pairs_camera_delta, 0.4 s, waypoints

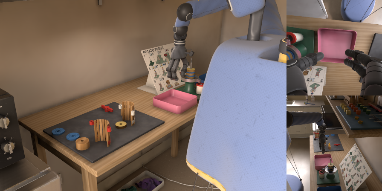R 197 -106 1532, 1 93 38, -65 30 -70, 60, tips 0 -42 168, 15 40 169, -15 41 169. Base. Camera 645, 0 -93 -37

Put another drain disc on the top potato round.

position x=-134 y=+46 z=-80 rotation rx=-0.2 ry=+0.7 rz=+0.8 grip=+1 thumb thumb_x=+0 thumb_y=+0 thumb_z=+0 index index_x=+0 index_y=-1 index_z=+0 middle middle_x=+0 middle_y=+0 middle_z=+0 | base forward=+0 left=+0 turn_left=+0.0
